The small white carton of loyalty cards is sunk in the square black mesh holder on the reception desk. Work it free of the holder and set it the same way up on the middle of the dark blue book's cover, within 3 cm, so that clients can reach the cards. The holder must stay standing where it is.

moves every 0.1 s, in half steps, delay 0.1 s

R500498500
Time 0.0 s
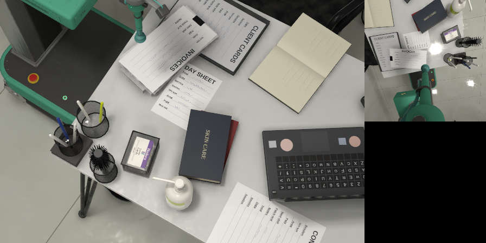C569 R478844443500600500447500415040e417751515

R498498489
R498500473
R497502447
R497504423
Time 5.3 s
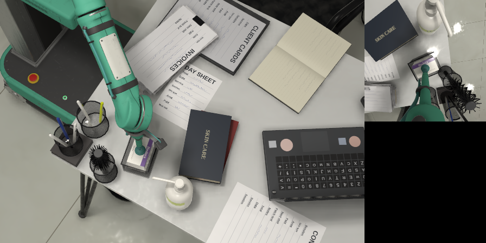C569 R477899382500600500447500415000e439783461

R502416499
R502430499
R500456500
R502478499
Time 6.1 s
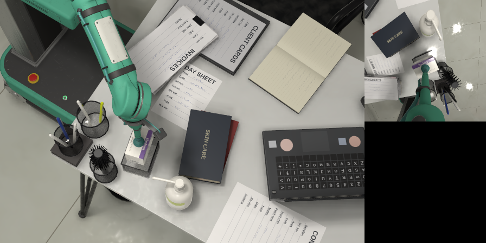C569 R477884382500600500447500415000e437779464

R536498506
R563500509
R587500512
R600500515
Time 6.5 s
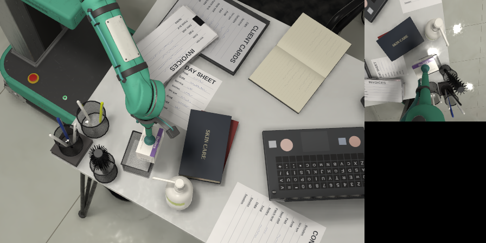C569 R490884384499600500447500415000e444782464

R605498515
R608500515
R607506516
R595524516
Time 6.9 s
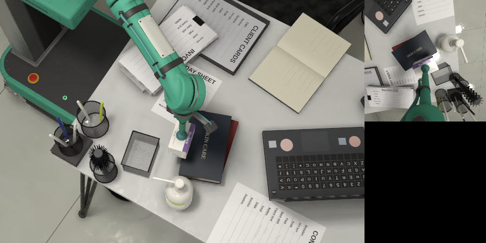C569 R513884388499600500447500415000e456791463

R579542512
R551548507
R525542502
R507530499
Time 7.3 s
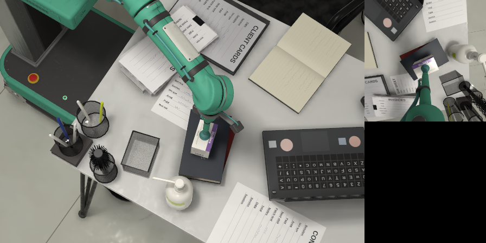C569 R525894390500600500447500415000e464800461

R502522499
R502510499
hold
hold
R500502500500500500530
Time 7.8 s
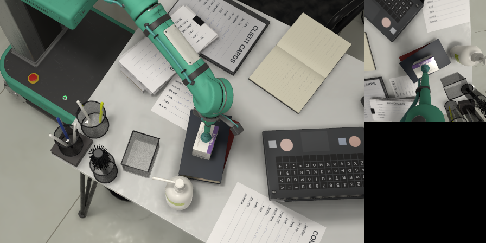C569 R525896390500600500447500415000e464801461

hold
hold
hold
hold
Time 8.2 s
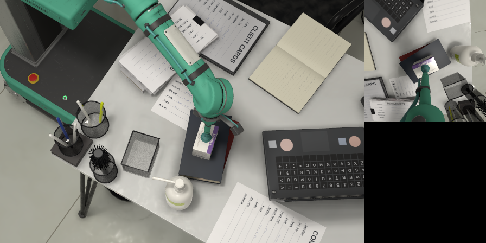C569 R526897390500600500447500415040e464800461

R498498501
R498498501
R498496501
R498490501
R498482501
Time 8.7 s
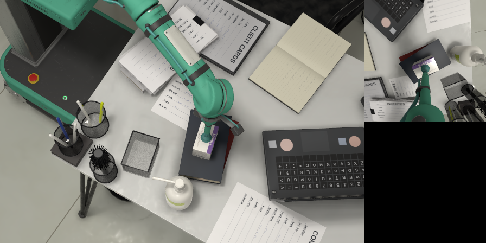C569 R526897390500600500447500415040e464800461

R498466501
R497448503
R492430507
R486422515
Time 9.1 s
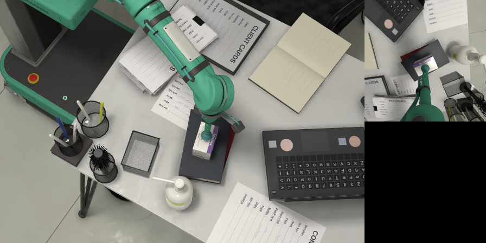C569 R525888390500600500447500415040e462796463

R484428519
R485446516
R489468509
hold
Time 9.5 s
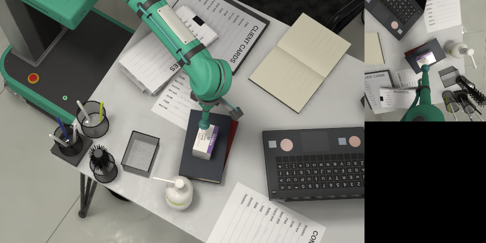C569 R522875393500600500447500415040e459789466

R498496501
hold
hold
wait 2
R497496503
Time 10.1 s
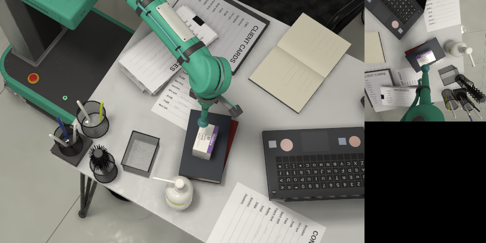C569 R522875393500600500447500415040e459789466

hold
R497496503
hold
R498496501
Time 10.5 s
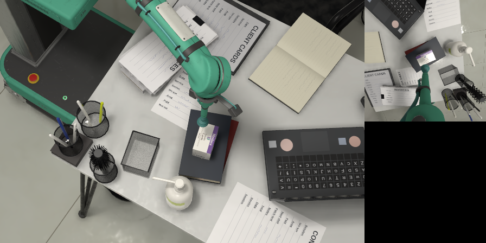C569 R522874394500600500447500415040e459789466

hold
hold
hold
hold
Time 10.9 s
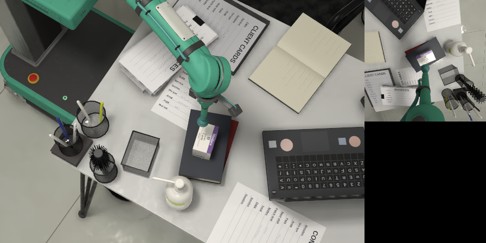C569 R522874394500600500447500415040e459789466

hold
hold
hold
hold
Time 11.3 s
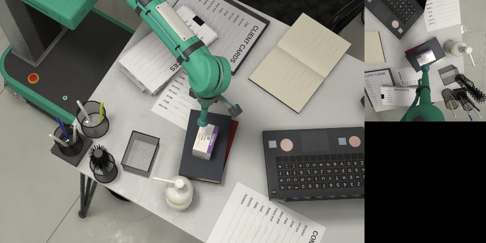C569 R522874394500600500447500415040e459789466

done
